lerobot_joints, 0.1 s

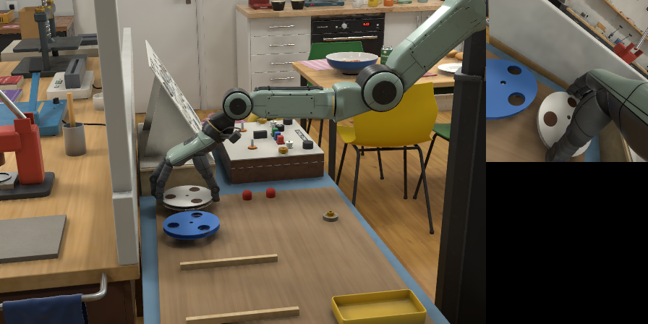R joints 60 41 51 5 -51 -3, 496 -652 45, 8 -3 -100, 53 -84 7, 115, tips 19 -20 144, 28 113 150, 5 116 149, -16 112 146. Torso joints 720. Base. Camera 1725 138 656, -84 -43 -34, -45 89 -2
{"j1.pos": 60.2, "j2.pos": 40.6, "j3.pos": 51.4, "j4.pos": 5.2, "j5.pos": -51.2, "j6.pos": -3.1, "grip.pos": 100, "thumb_x.pos": 18.8, "thumb_y.pos": -19.8, "thumb_z.pos": 143.6, "index_x.pos": 28.0, "index_y.pos": 113.4, "index_z.pos": 150.3, "middle_x.pos": 4.9, "middle_y.pos": 115.7, "middle_z.pos": 149.4, "ring_x.pos": -16.0, "ring_y.pos": 111.6, "ring_z.pos": 145.7, "t1.pos": 719.6, "forward.pos": 0.0, "left.pos": 0.0, "turn_left.pos": 0.0}

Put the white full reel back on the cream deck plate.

{"j1.pos": 60.2, "j2.pos": 40.3, "j3.pos": 53.2, "j4.pos": 5.1, "j5.pos": -52.7, "j6.pos": -3.0, "grip.pos": 87, "thumb_x.pos": 14.2, "thumb_y.pos": -7.3, "thumb_z.pos": 145.8, "index_x.pos": 26.8, "index_y.pos": 94.8, "index_z.pos": 151.7, "middle_x.pos": 5.7, "middle_y.pos": 104.6, "middle_z.pos": 149.4, "ring_x.pos": -15.4, "ring_y.pos": 106.7, "ring_z.pos": 145.7, "t1.pos": 719.7, "forward.pos": -0.1, "left.pos": 0.0, "turn_left.pos": 0.0}
